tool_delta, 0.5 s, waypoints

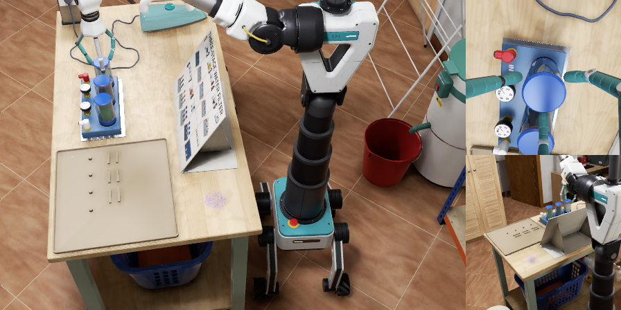R -456 1411 1534, 0 100 -1, 98 0 -22, 65, tips 0 -39 199, 33 19 199, -34 20 199. Base. Camera 2414, 1 78 62, 100 -1 0

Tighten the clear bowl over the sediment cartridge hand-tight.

R501500499500500437501t500501500i500500500m500500500 B500500500
